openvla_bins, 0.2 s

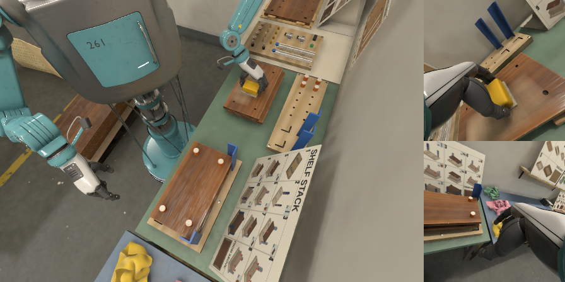R -285 122 617, 29 33 90, 40 81 -42, 47, tips 16 4 125, 16 89 125, 6 44 74. L 171 -226 911, 10 47 88, -89 -35 29, 62, tips 14 -4 124, 24 -81 126, 6 -81 126. Base. Camera 808, -6 -45 -89

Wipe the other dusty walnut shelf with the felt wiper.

128 128 128 128 128 128 124 128 128 128 128 128 128 128 128 128 135 116 134 128 128 128 125 128 128 128 128 128 128 128 128 128 128 128 128
